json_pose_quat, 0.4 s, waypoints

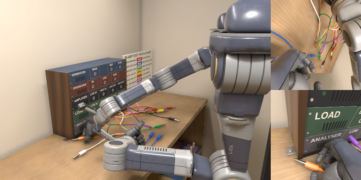R 642 -96 822, 35 26 -90, 59 -81 0, 11, tips 17 28 107, 17 66 108, 6 43 74, -10 40 66, -21 39 59. L 360 -48 951, -32 -90 30, -43 42 80, 11, tips 18 -28 106, 17 -66 108, 7 -43 75, -10 -40 66, -21 -39 59. Base. Camera 150 662 1311, 30 -91 -28, -95 -31 -1
{"right": {"position": [0.642, -0.096, 0.822], "rotation": [0.070, -0.927, -0.301, -0.213], "gripper": 0.011, "thumb": [0.017, 0.028, 0.107], "index": [0.017, 0.066, 0.108], "middle": [0.006, 0.043, 0.074], "ring": [-0.010, 0.040, 0.066], "little": [-0.021, 0.039, 0.059]}, "left": {"position": [0.360, -0.048, 0.951], "rotation": [0.801, 0.530, -0.263, 0.097], "gripper": 0.011, "thumb": [0.018, -0.028, 0.106], "index": [0.017, -0.066, 0.108], "middle": [0.007, -0.043, 0.075], "ring": [-0.010, -0.040, 0.066], "little": [-0.021, -0.039, 0.059]}, "base": [0.000, 0.000, 0.000]}

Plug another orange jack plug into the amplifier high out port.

{"right": {"position": [0.644, -0.096, 0.814], "rotation": [0.069, -0.926, -0.303, -0.214], "gripper": 0.007, "thumb": [0.017, 0.033, 0.106], "index": [0.017, 0.061, 0.108]}, "left": {"gripper": 0.012, "thumb": [0.018, -0.028, 0.107], "little": [-0.021, -0.040, 0.059]}}
